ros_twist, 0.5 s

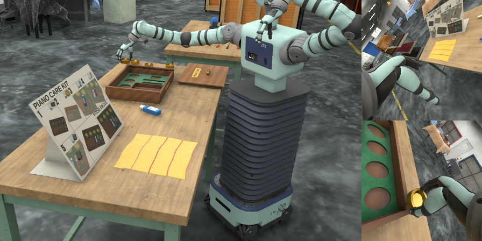R 558 -602 103, 0 -9 -100, 100 -6 0, 49, tips 13 9 105, 18 70 105, 3 70 105. L 379 267 403, 1 -1 -100, -97 -26 -1, 81, tips 13 10 103, 18 -89 104, 3 -90 105. Base. Camera 1431 1215 725, -52 -73 -45, -83 56 4

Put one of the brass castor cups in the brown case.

right_twist: {linear: {x: 0.019, y: 0.075, z: 0.001}, angular: {x: 0.00, y: 0.00, z: 0.40}}
right_gripper: {position: 0.034}
right_thumb: {thumb_x: 0.000, thumb_y: 0.000, thumb_z: 0.000}
right_index: {index_x: 0.000, index_y: 0.000, index_z: 0.000}
right_middle: {middle_x: 0.000, middle_y: 0.000, middle_z: 0.000}
left_twist: {linear: {x: 0.000, y: 0.000, z: 0.000}, angular: {x: 0.00, y: 0.00, z: 0.00}}
left_gripper: {position: 0.081}
left_thumb: {thumb_x: 0.000, thumb_y: 0.000, thumb_z: 0.000}
left_index: {index_x: 0.000, index_y: 0.000, index_z: 0.000}
left_middle: {middle_x: 0.000, middle_y: 0.000, middle_z: 0.000}
cmd_vel: {linear: {x: 0.000, y: 0.000}, angular: {z: 0.000}}
